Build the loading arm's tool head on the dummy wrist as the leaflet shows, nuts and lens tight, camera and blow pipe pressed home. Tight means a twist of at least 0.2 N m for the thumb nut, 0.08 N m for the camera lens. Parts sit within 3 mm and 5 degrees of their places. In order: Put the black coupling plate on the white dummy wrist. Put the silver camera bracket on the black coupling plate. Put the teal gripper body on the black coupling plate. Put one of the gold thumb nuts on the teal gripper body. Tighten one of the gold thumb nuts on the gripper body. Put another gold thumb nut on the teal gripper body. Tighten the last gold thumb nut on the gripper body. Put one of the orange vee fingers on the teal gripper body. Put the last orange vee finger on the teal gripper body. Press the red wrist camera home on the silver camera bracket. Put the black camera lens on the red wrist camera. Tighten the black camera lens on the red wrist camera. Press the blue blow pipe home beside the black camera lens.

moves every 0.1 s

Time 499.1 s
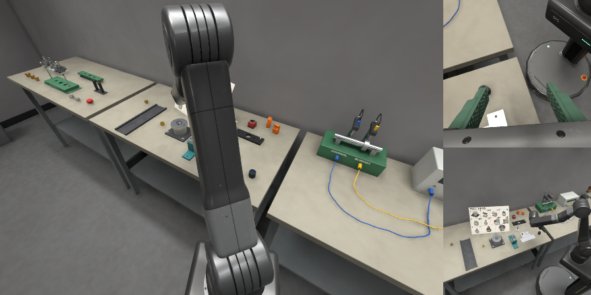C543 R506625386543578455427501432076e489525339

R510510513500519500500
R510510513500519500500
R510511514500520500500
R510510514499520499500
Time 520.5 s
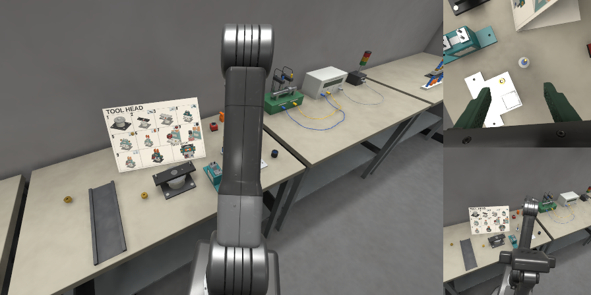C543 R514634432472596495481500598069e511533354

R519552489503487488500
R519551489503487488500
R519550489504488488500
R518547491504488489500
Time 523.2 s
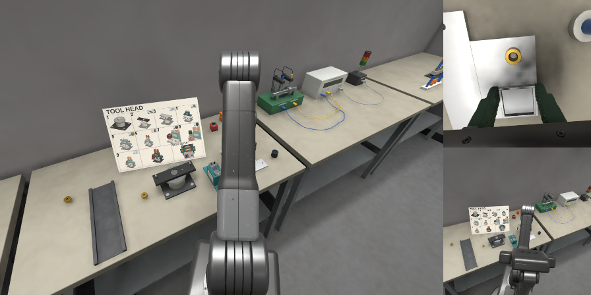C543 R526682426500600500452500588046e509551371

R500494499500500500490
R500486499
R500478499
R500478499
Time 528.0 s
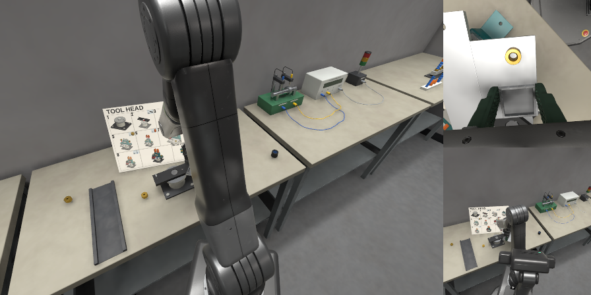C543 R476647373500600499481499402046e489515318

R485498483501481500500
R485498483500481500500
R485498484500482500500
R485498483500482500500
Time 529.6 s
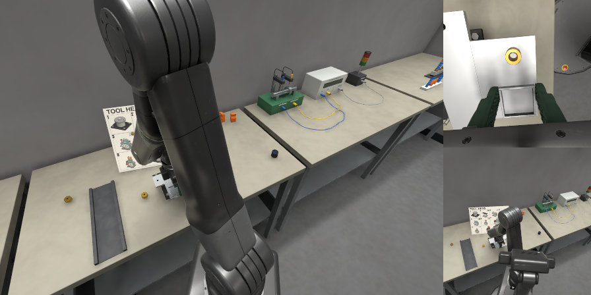C543 R460652357500600500549500413046e481515312

R498498507
R495499513
R493500516
R492499517
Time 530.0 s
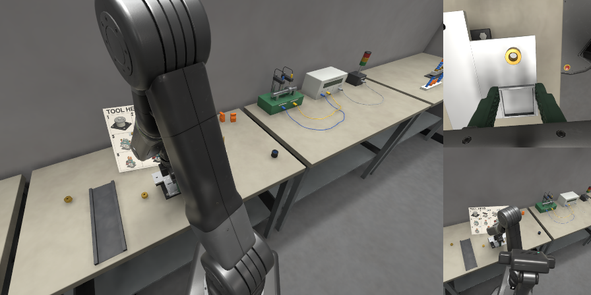C543 R458653362500600500549499413046e479517315

R492499516502499501500
R493499514
R496499509
hold
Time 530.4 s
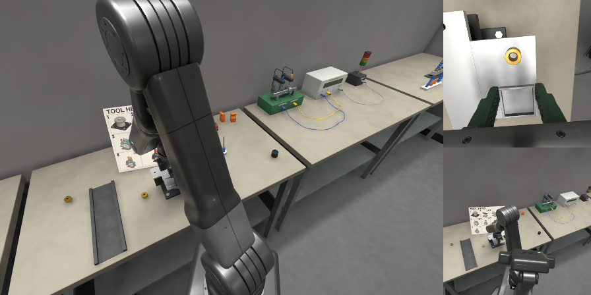C543 R455653368500600501549501413046e477519319

R501498500
hold
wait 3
R502498500
hold
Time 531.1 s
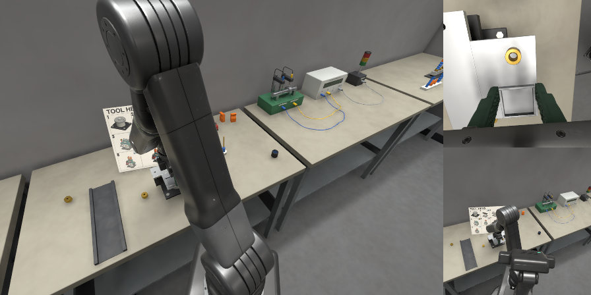C543 R455653368500600501549501413046e477519319

hold
hold
R501499499500501500500
R500500499
R500500499
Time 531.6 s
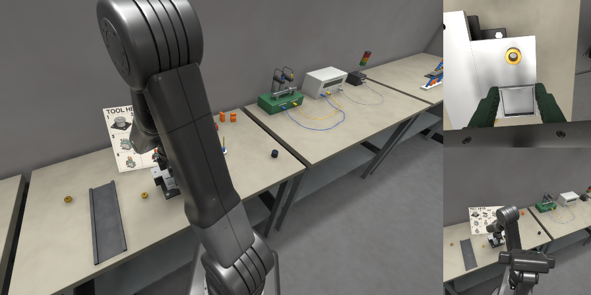C543 R455653368500600500548500413046e477519319

R501500499
R501501499
R501501499
R501501499
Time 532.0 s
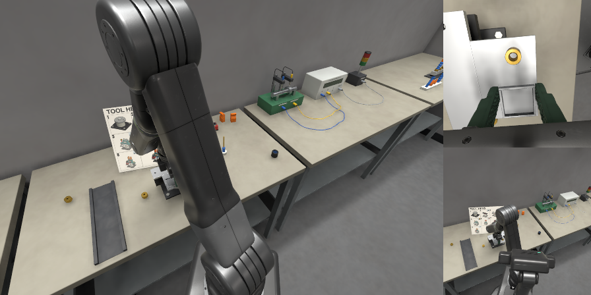C543 R455654368500600500548500413046e476519320

R501500500
R501499500
R501498500501500500500
hold
hold
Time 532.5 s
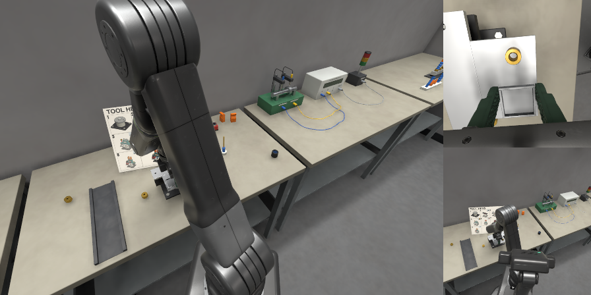C543 R455655368500600500549500413046e476519320

R501501499
R501503499
R501503500
R501502500
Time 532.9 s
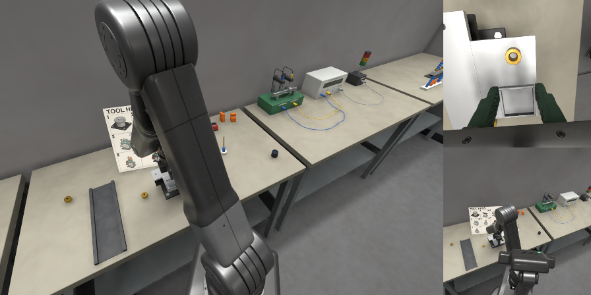C543 R455657368500600500549500413046e475520321

R500501500
R500500500
R500499499
R501499498
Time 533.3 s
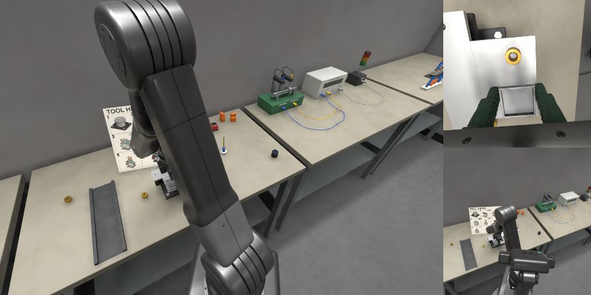C543 R454657368500600500548500413046e474521322

R502499498
R503499499
hold
R502499501
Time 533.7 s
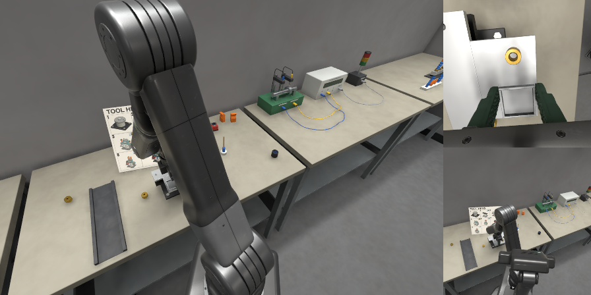C543 R455657368500600501549501413046e475520322

R500499501
hold
R499499499
R500498498
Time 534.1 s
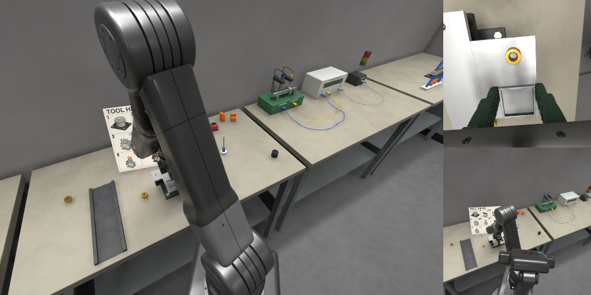C543 R454658368500600500548500412046e474521322

R501498498
R503498498
R503499500
hold
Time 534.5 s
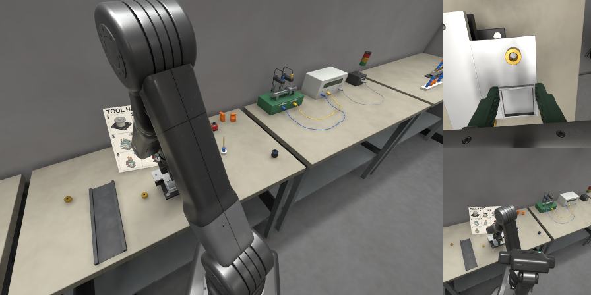C543 R455658368500600500549500413046e475521322

R501498500
R500498499
R500500499
hold
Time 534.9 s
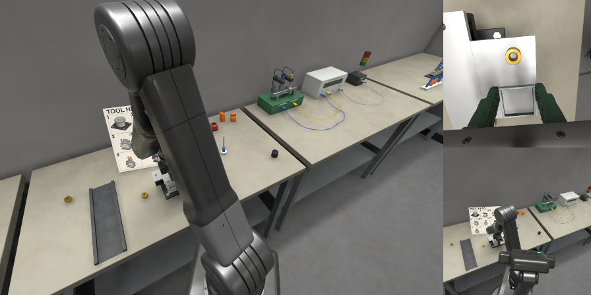C543 R455658368500600500549500413046e474521322

R501500500
hold
hold
hold
R501500499
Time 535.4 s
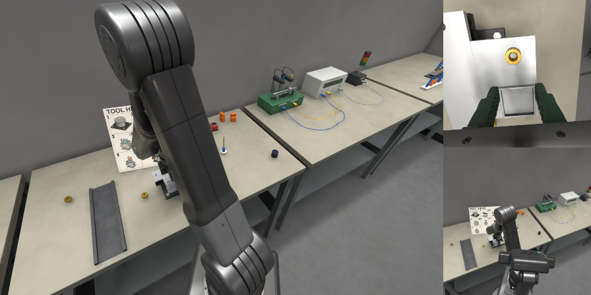C543 R455659368500600500548500413046e474521323

R501503499
R501504499
R501503500
R501502500
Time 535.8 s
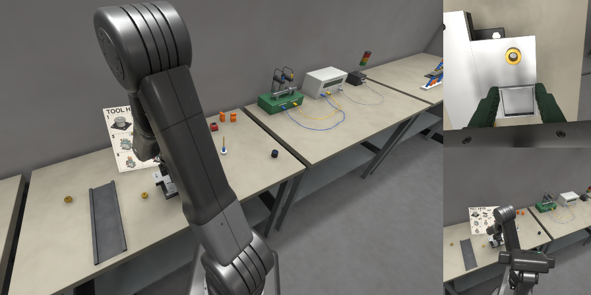C543 R455661368500600500549500413046e473522324

R501502499
R501500499
hold
hold
hold
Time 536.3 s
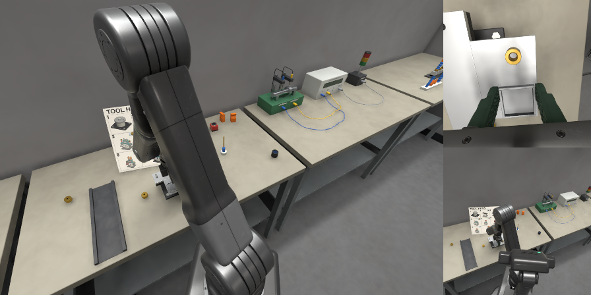C543 R455661368500600500549500413046e472522324

R501499500500500500510
R501499499500500500509
hold
hold
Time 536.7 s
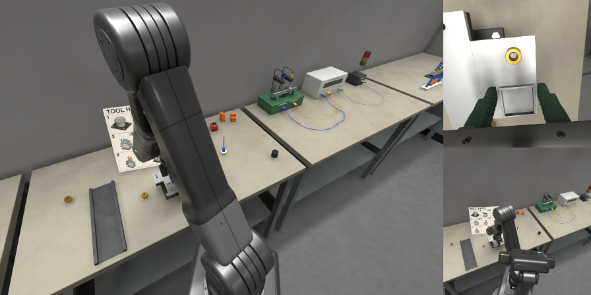C543 R455661368500600500548500413056e472523325

R501499500
hold
hold
hold
R501492499500501500500
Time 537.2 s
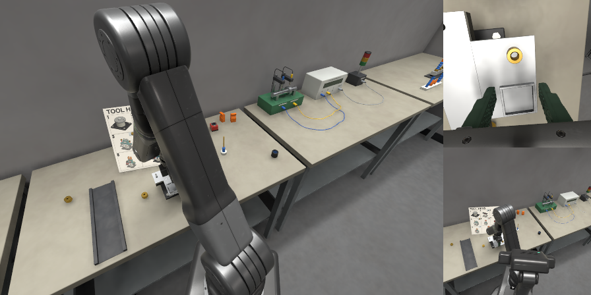C543 R455661368501600500548500412055e472523325

R501480499500504499500
R502475499501509498500
R503482500501514498500
R504490500501518497500
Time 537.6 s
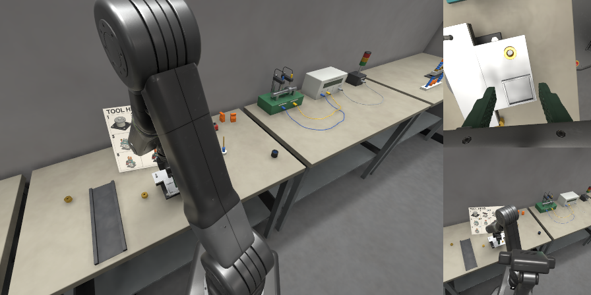C543 R455653368503600501534500406055e476519319

R506494500501519496500
R507495500501519496500
R507495500501519496500
R508496500500519496500
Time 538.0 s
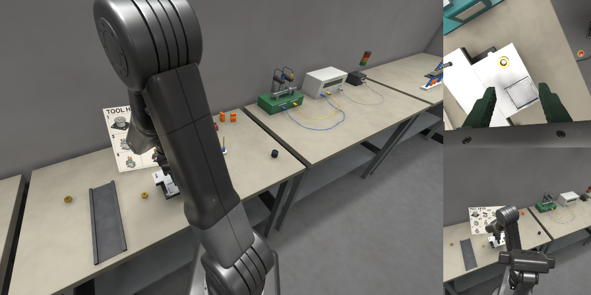C543 R458651368510600501506500400055e477518318

R508497500500519496500
R509498500500519496517
R509498500500519496500
R509498500499519496500
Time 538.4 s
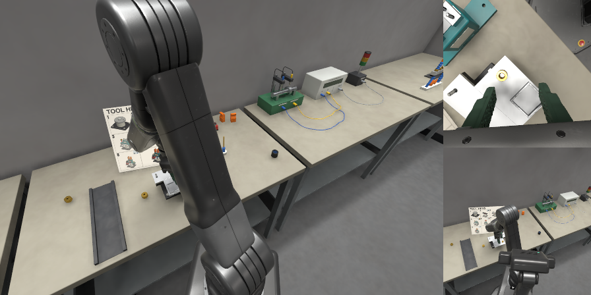C543 R461650368515599497478500403055e477519319

R508499500499519497500
R508499499499519497500
R509499499498519497500
R508499499498519497500
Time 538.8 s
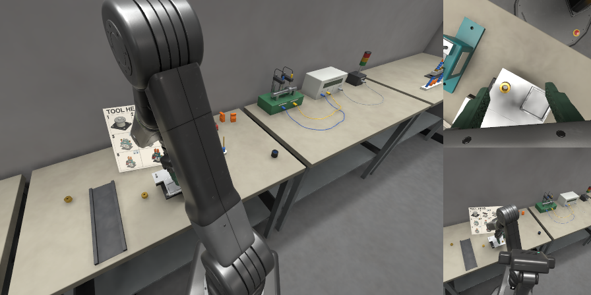C543 R464650368518598490451500413072e477520322

R508500499498519497500
R508500499497519496500
R508500499497519497500
R507500499497519497500
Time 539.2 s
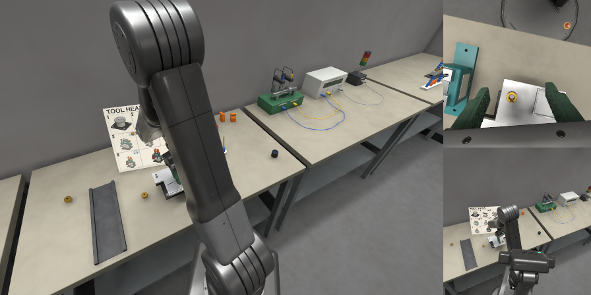C543 R468650368518596481428500430072e477521325

R508499498497519497500
R507500498497519498500
R507500499497519498500
R507500499497519498500
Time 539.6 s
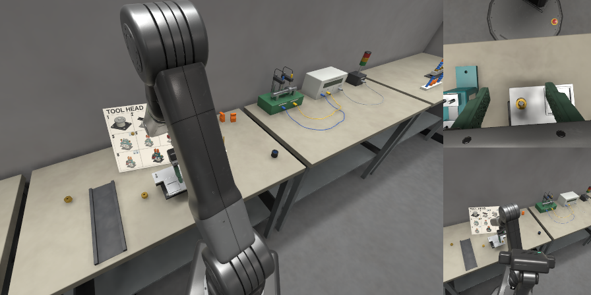C543 R470650368515595472412500453072e478522329

R507500499497519499500
R507500499496519499500
R506500499496519499500
R506500499496519499500
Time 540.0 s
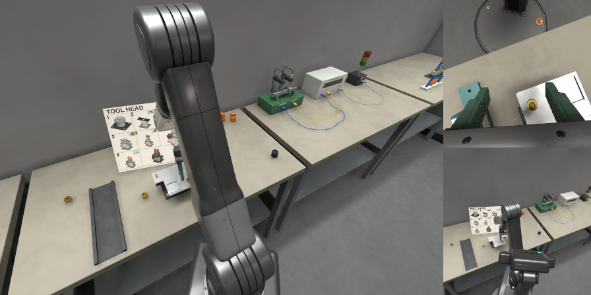C543 R472650368507593463402500480072e481523332

R506501499496519500500
R506501499496519500500
R506500499496519500500
R505500499496519500500
